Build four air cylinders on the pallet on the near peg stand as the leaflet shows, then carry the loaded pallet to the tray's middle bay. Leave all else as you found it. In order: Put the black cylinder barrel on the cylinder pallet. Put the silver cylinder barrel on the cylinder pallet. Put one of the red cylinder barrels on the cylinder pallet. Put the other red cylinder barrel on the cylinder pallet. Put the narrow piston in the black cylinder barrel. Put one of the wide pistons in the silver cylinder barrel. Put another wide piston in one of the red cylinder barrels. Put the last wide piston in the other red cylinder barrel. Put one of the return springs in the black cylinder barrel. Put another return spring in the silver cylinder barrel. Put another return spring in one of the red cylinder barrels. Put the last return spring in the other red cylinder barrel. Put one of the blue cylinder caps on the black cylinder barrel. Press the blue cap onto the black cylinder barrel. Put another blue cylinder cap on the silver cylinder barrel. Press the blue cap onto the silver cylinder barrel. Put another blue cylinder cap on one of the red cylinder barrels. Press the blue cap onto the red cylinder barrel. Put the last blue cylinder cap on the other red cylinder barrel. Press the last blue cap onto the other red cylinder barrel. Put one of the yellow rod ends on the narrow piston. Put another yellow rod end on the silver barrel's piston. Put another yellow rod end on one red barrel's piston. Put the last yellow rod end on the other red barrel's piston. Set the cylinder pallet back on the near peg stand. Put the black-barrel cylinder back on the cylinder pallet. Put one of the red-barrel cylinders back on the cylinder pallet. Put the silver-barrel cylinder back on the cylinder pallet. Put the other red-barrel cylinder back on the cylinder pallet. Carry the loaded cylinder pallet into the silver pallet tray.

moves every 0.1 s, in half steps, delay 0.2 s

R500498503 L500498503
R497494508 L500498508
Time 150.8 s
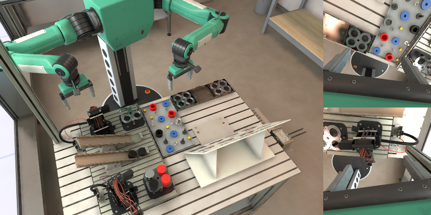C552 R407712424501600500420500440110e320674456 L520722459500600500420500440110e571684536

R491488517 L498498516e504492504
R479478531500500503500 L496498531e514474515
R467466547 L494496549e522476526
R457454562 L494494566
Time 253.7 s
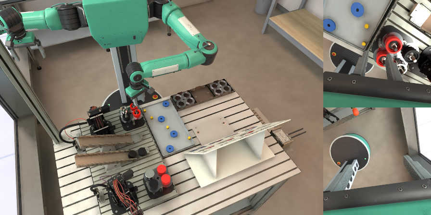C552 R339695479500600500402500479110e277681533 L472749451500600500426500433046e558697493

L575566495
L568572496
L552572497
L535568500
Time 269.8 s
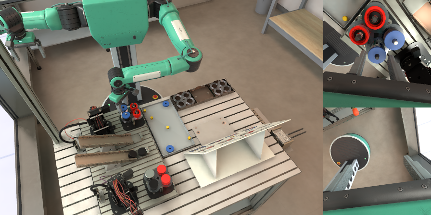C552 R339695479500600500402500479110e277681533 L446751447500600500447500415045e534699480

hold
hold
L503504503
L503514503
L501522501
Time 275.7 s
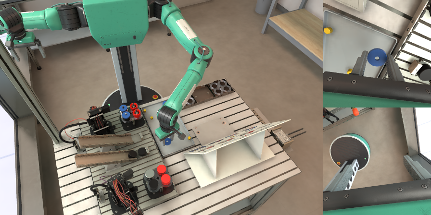C552 R339695479500600500402500479110e277681534 L501765406500600499419499441040e549699487

L439444560501480499500
L434452565501478501500
L433458569501478501500
L433464569501478501500
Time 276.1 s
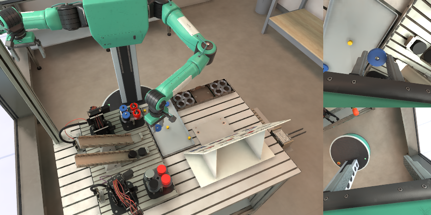C552 R339695479500600500402500479110e277681534 L487752419500600499429500429040e551694488

L429472570500476500500
L429478570500476500500
L436488563501478501500
L448496552501478501500
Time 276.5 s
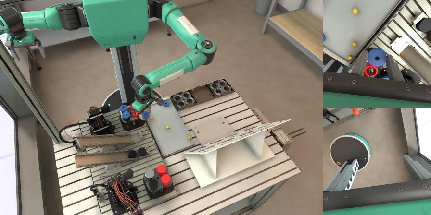C552 R339695479500600500402500479110e277681533 L472746433500600499442499418040e549693486

L466504534500484500500
L484508518500490500500
L497506508
hold
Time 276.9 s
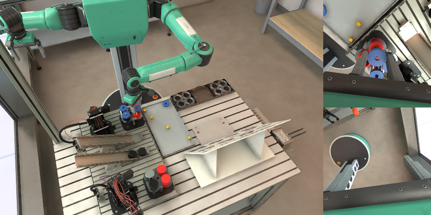C552 R339695479500600500402500479110e277681533 L464747441500600500453500412040e546695485

hold
L500498503
hold
hold
L501500501
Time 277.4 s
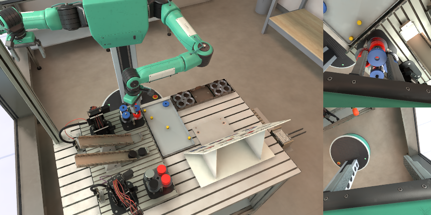C552 R339695479500600500402500479110e277681533 L464747441500600500453500412040e546695485

L501504501
L501508501
L501512501
L503518503
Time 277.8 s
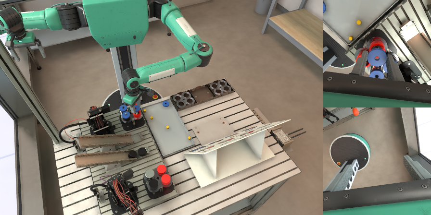C552 R339695479500600500402500479110e277681533 L463748441500600500453500412040e546695485

L503522503
L503518503
L501512501
L501506501
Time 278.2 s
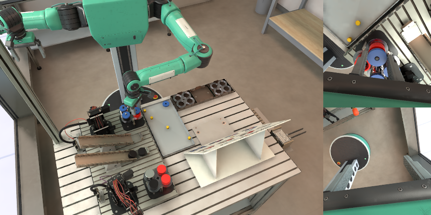C552 R339695479500600500402500479110e277681533 L464753441500600500453500412040e546698485

hold
hold
hold
L501498501500500500510
L501498501500500500506
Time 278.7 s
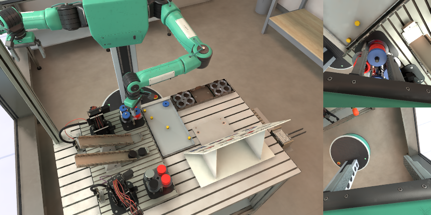C552 R339695479500600500402500479110e277681533 L464754441500600500453500412040e546698485

hold
hold
L501494504
L501486504
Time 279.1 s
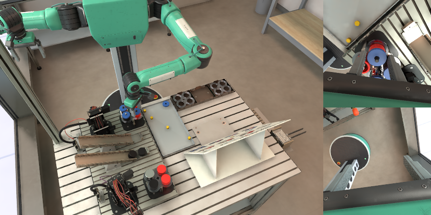C552 R339695479500600500402500479110e277681533 L464754441500600500453500412046e546698485

L501482501
L501488501
hold
hold
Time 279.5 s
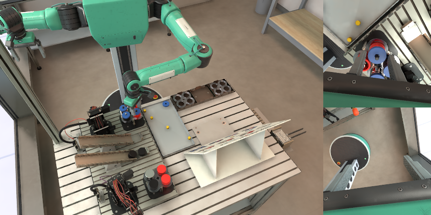C552 R339695479500600500402500479110e277681533 L463751441500600500453500412046e546697485

L503498503500500500475
hold
hold
hold
L500504503
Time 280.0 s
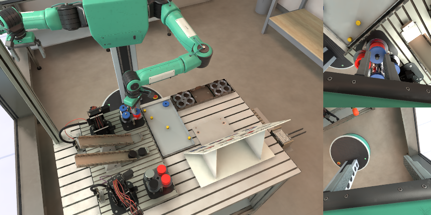C552 R339695479500600500402500479110e277681533 L464751441500600500453500412021e546697485

L500512503
L501520501
L501524501
L503528503
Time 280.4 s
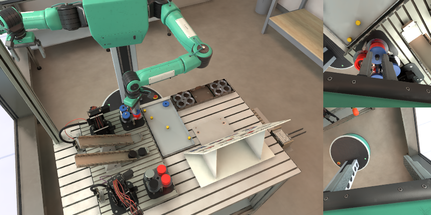C552 R339695479500600500402500479110e277681533 L463752441500600500453500412021e546697485

hold
hold
L503512503
L503496503
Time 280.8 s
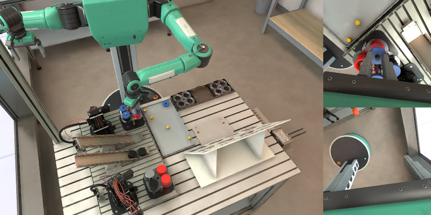C552 R339695479500600500402500479110e277681533 L463752441500600499453499412021e546698485

L503484503500502500500
L505472506500508500500
L512462513500518500500
L521458519500528500500
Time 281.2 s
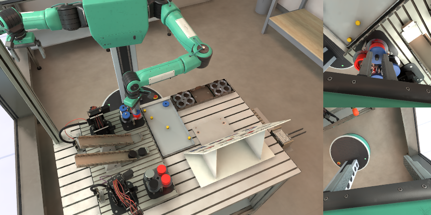C552 R339695478500600500402500479110e277681533 L464751441500600500453500412021e546697485

L529468528500534500500
L537484534500538500506
L544500538500538500500
L546510540501538501508
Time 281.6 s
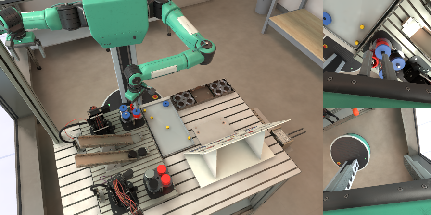C552 R339695479500600500402500479110e277681533 L468744445500600500434500424021e553692488

L547518541501538501500
L548524542500538500504
L548530542500538500500
L547534544500540500505
